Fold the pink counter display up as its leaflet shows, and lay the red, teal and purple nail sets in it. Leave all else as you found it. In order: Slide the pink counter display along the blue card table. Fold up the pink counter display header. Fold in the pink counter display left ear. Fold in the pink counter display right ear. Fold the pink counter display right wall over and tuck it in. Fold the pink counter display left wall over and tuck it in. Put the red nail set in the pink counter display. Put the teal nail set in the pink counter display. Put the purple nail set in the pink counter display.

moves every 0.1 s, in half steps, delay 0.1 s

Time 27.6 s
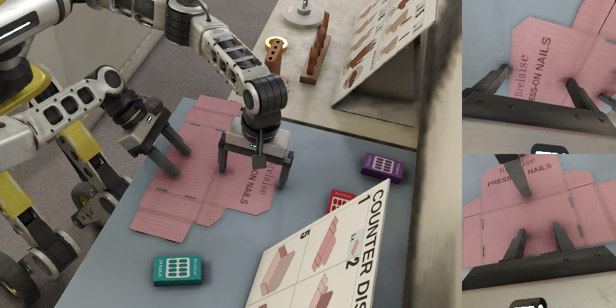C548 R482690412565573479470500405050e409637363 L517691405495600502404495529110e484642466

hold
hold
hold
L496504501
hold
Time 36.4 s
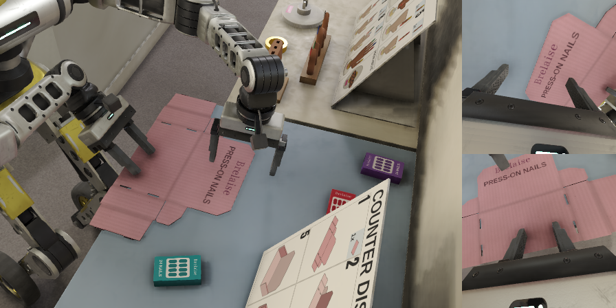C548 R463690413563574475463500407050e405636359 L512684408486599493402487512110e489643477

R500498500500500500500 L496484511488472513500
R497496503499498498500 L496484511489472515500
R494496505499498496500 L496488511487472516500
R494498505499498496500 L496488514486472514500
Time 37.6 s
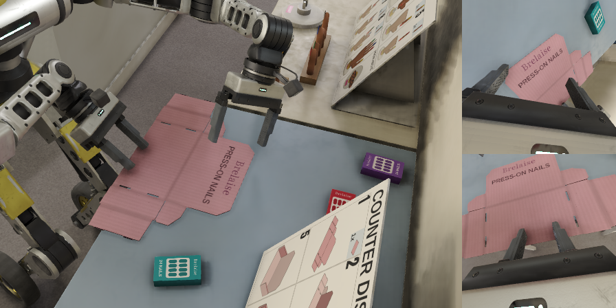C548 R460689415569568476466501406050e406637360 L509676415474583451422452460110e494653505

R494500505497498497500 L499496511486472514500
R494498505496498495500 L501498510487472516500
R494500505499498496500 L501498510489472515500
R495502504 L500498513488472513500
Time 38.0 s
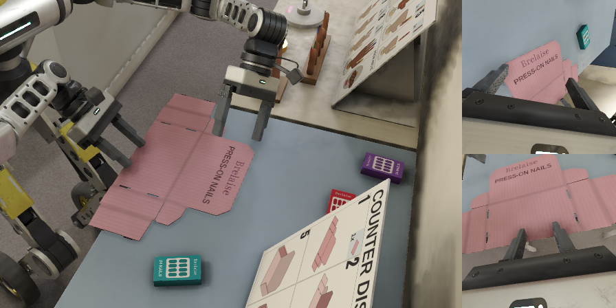C548 R458689417572566476468500405050e406637361 L509676418477575438438440450110e492657515

L502500514486472514500
R500504500 L502502514486470514500
L502502512489470515500
R500504500499500498500 L502502512487472516500
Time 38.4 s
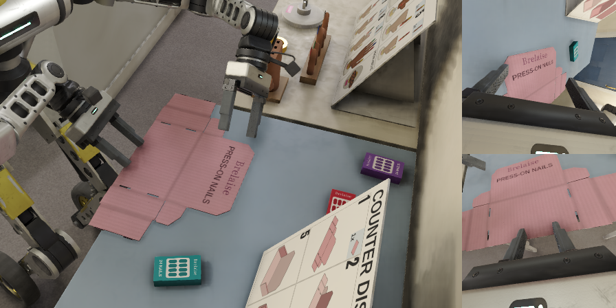C548 R458689417572565476468501405050e406637361 L510676421485566427457429444110e489660525

R500504500 L500504513486472514500
L500506513488472513500
R500502500 L502502512488474513500e485496538
L502502506492484509500
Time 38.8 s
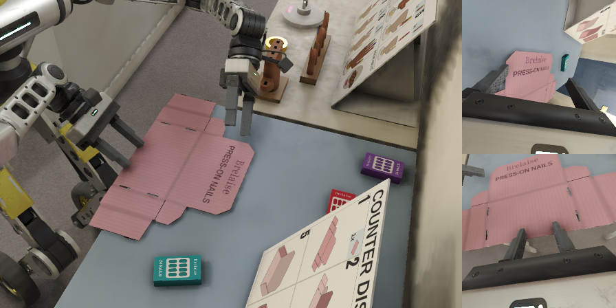C548 R458690417572565476468500405050e407638361 L510676423495558419477420445110e486661534

R500504500
hold
R502504499
hold
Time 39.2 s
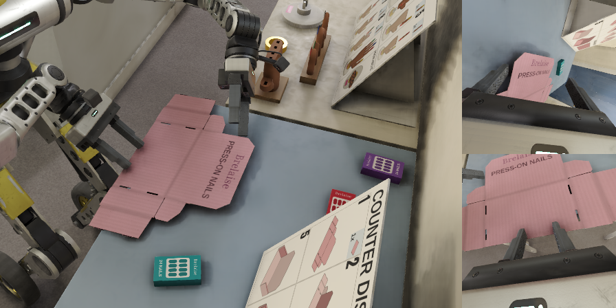C548 R458690417572565476468500405050e407638361 L510677424497556417482418445110e485660535

R500504500
hold
hold
hold
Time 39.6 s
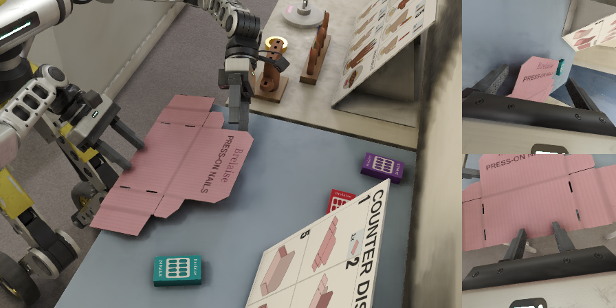C548 R458691417572565476468500405050e407638361 L510677424497556417482418445110e485660535

L498500494
L495502488
L494502484
L496500485
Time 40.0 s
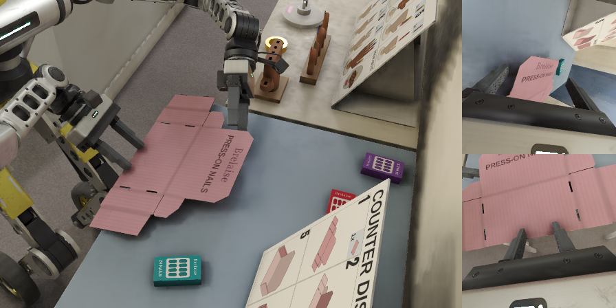C548 R458691417572565476468500405050e407638361 L509677421497556417482418445110e486661533

L496500485
L496500485499498498500
L496500485
L494500487
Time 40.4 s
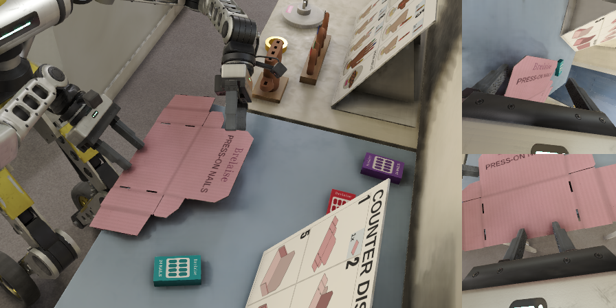C548 R458691417572565476468500405050e407638361 L508677418498555417482418446110e487662531

R500498500 L498500491
R500494500
R500492500 L500500500
R503492500
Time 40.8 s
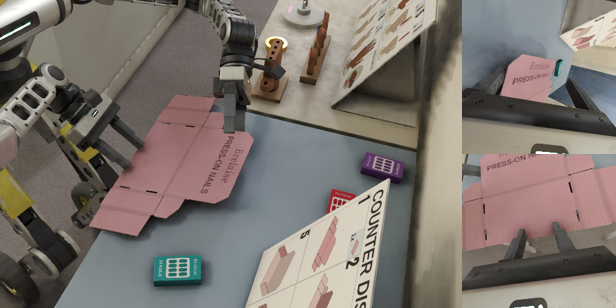C548 R458690417572565476468500405050e407638361 L508677417498555417482418446110e487662530

R513488497
R525484495
R530488493
R530494493
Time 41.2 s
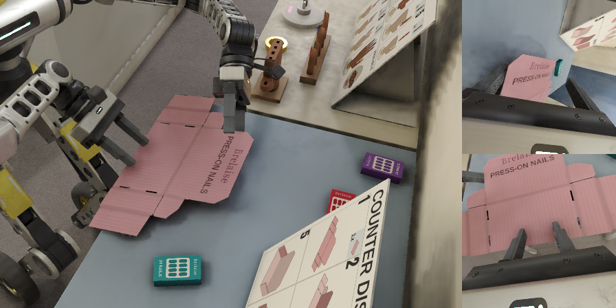C548 R462687416572565476468500405050e406636361 L508677417498555417482418446110e487662530

R529494491
R528494492
R529496494
R529498494
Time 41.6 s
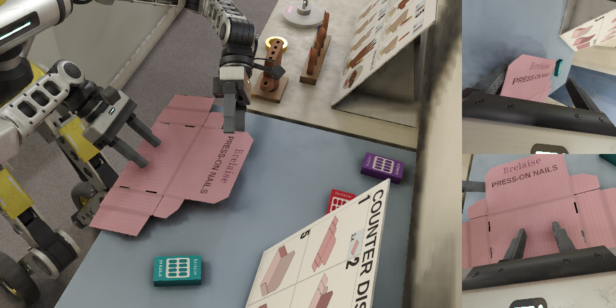C548 R469686414572565476468500405050e406635361 L508677417498555417482418446110e487662530

R517502496
R506506498
R501510502
R501510502
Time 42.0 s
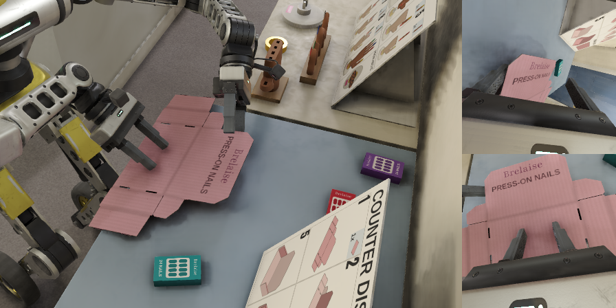C548 R471687414572565476468500405050e407636361 L508677417498555417482418446110e487662530

R500510500
R500508500
R500506500
hold
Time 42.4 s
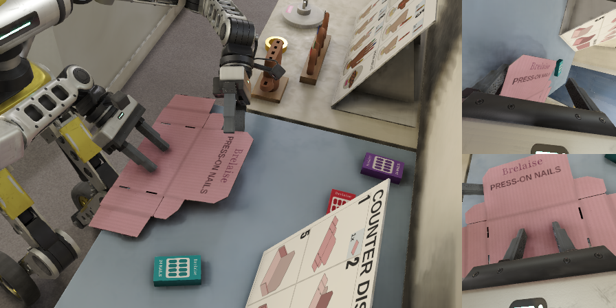C548 R471689414572564476468500405050e407636361 L508677417498555417482418446110e487662530

hold
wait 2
L498498501
hold
hold
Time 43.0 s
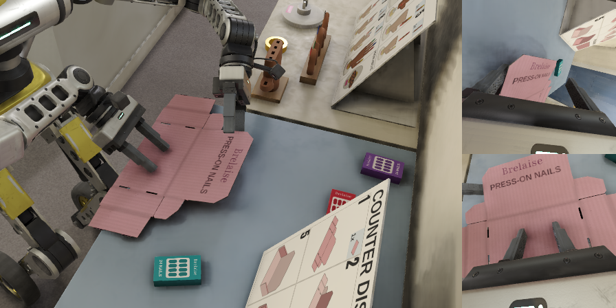C548 R471689414573564476468500405050e407636361 L508677417498555417481418446110e487662530

hold
R500506500
R500510500
R500514500
hold
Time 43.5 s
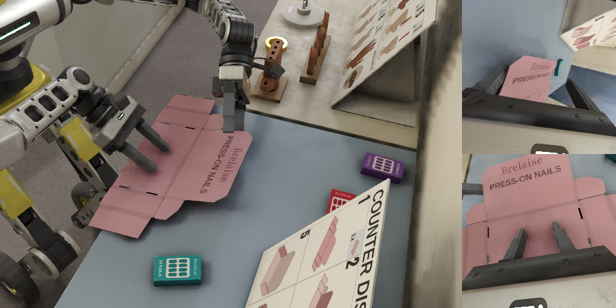C548 R471689414573564476468500405050e407637361 L508677417498555417481418446110e487662530

R498514501
hold
R499514498
hold
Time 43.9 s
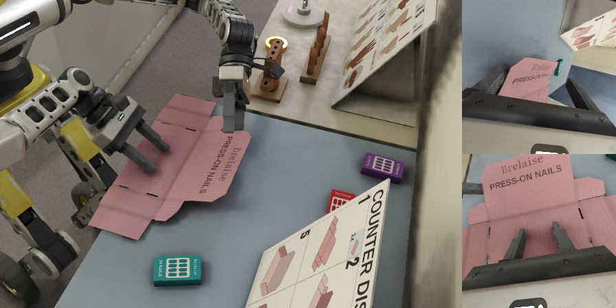C548 R471690414573564476468500405050e407637361 L508677417498555417482418446110e487662530

hold
hold
R499512498 L500494494501502502500
R499514498 L499488493
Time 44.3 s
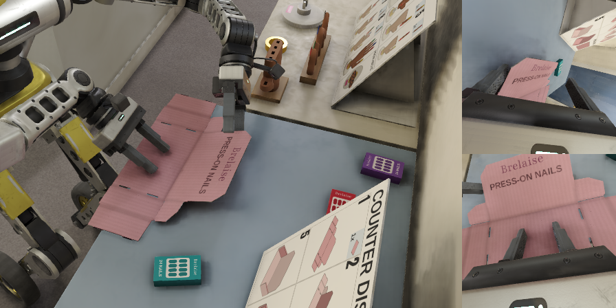C548 R471690414573564476468500405050e407637361 L508676417498556417482418446110e487662530

R497516500 L499484496
L497484500
R497518500 L494482500
L492480499
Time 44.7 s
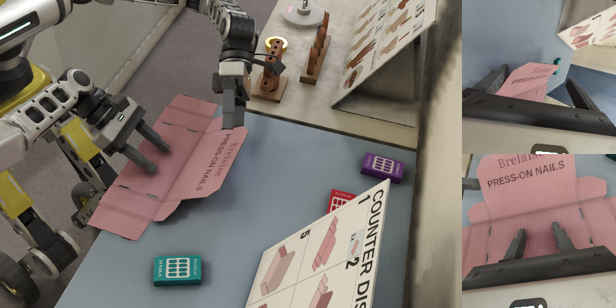C548 R471690414574563475468500405050e407638361 L507673417497556417482418445110e488661529

L488476502
L487476503
L485478504
L485478504
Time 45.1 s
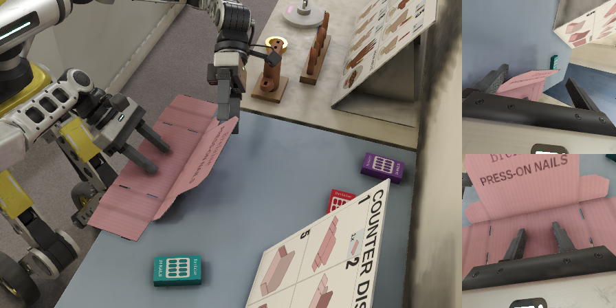C548 R471690414574563475468500405050e407638361 L504668418497556417481418446110e488659530

L484480506
L481484505
L480488507
L480490507
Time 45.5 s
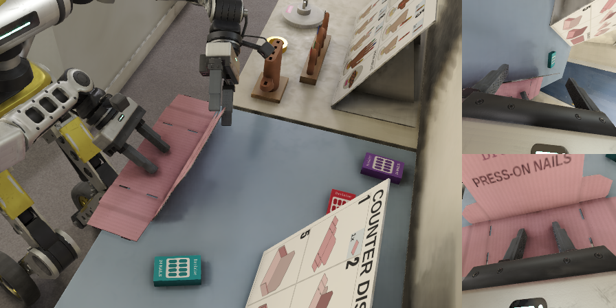C548 R471690414574563475468500405050e407638361 L500664419497556417481418446110e488657532

L477490507
L477492507
L477494507
L475494508
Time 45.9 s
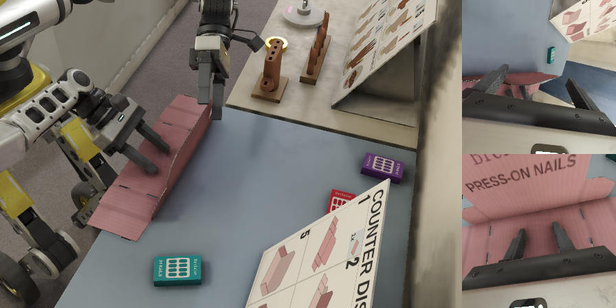C548 R471690414574563475468500405050e407638361 L495662421497556417481418446110e487656534

L475496508
L477500507
L481502505
L483502504
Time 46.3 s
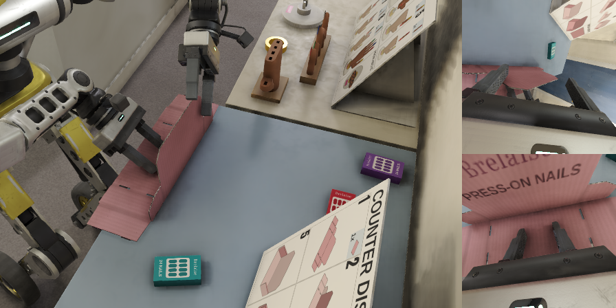C548 R471690414574563475468500405050e407638361 L490661423497556417481418446110e486655536

L483502504
L485504504
L488504505
L488504505
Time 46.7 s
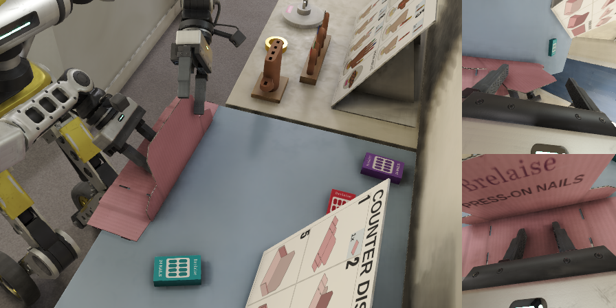C548 R471690414574563475468500405050e407638361 L486662424497556417481418446110e486655538

L490504503
L494504502
L497502500
hold
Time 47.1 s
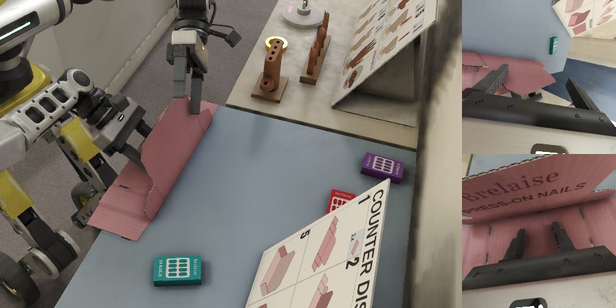C548 R471690414574563475468500405050e407638361 L485662425497556417481418446110e485655538

hold
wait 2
L510498497
L519498495
L522498492
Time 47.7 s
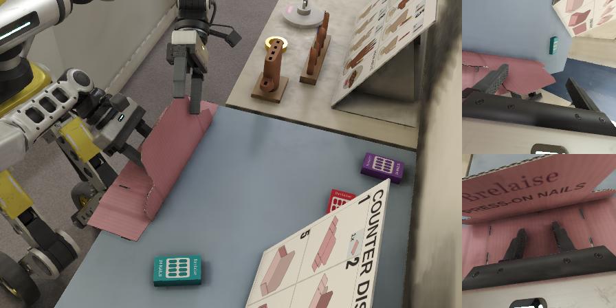C548 R471690414574563475468500405050e407638361 L486662424497556417481418446110e486655538

L522498492e505494493
L525498492
L527500495
L536510499
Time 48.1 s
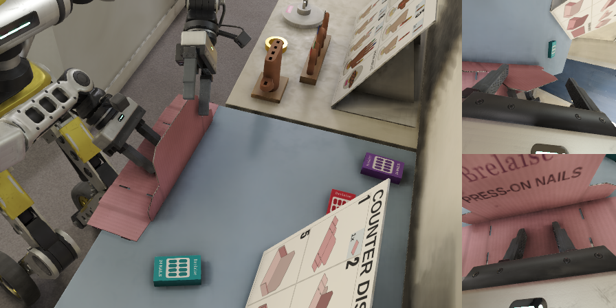C548 R471690414574563475468500405050e407638361 L491661423497556417481418446110e487655536

L542520506502500499460
L536528530510502499460
L524532553518504500460
L517534564523506499460
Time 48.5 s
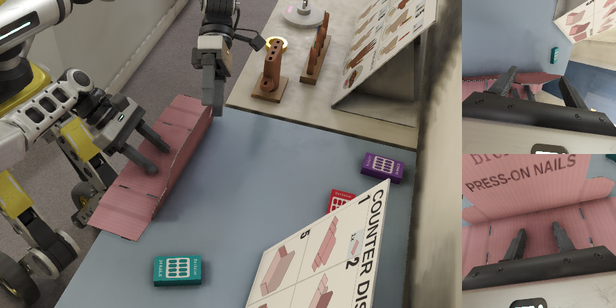C548 R471690414574563475468500405050e407638361 L498666427496560420480421442057e485654539

L515536561523508499460
L511538541514504498470
L504540520
L501542510
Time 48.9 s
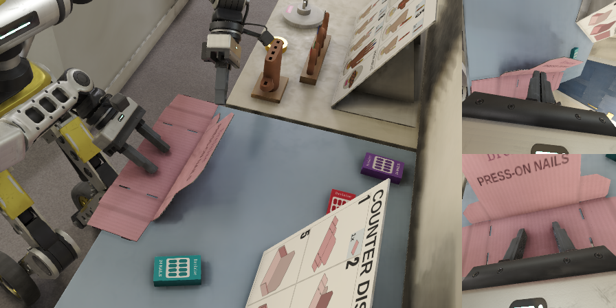C548 R471690414574563475468500405050e407638361 L501674438494569428477429433000e482653544

L501542510
L501542510
L502540509
L501524504
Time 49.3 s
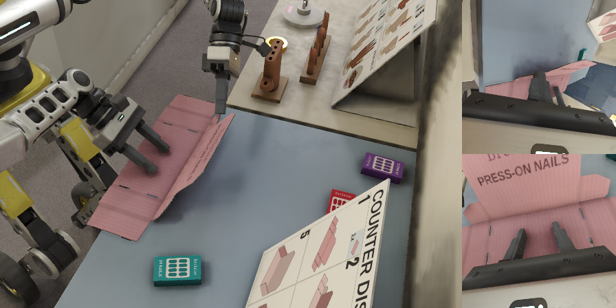C548 R471690414574563475468500405050e407638361 L501682440495569428477429433000e480654547

L498512501
hold
hold
L500492500
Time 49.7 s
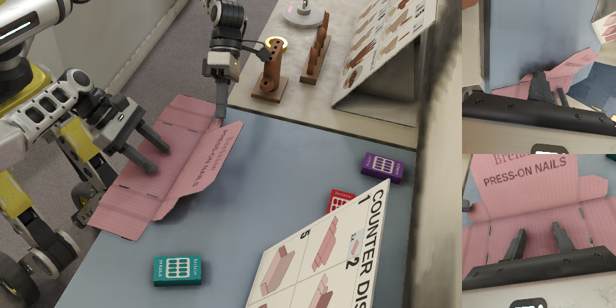C548 R471690414574563475468500405050e407638361 L501684441495569428477429433000e480654548

L501484502
L504478502501500502500
L504480502
L503480500
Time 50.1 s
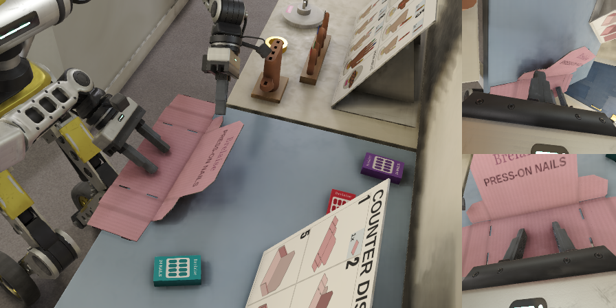C548 R471690414574563475468500405050e407638361 L501681441494570429478429433000e480654547

L501480502
L501480502
L503482503
hold
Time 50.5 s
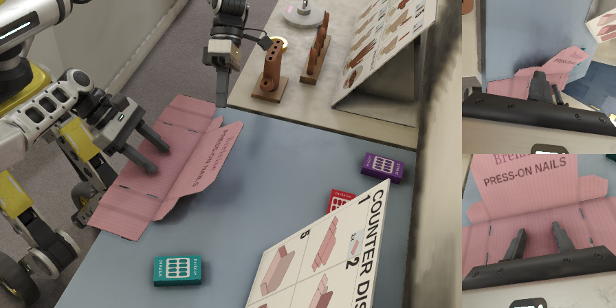C548 R471690414574563475468500405050e407638361 L501676442494570429478429433000e481652547

L502498499
hold
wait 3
L502502499
L502504499
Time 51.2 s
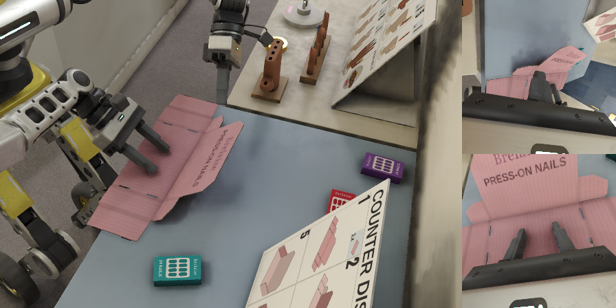C548 R471690414574563475468500405050e407638361 L501675442494570429478429433000e481652547

hold
hold
hold
L520512480500498494500
L536522462501496489500
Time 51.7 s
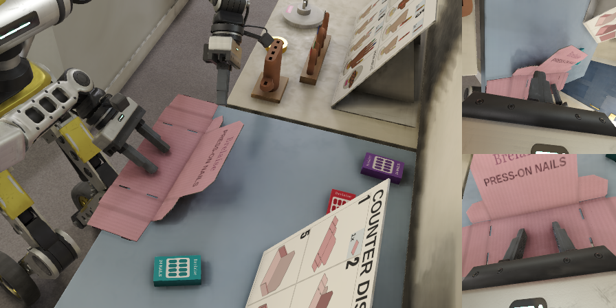C548 R471690414574563475468500405050e407638361 L502676441495570429477430433000e482653545

L532530463
L522532474499498496500
L516534479
L514532480500500500500e507506484
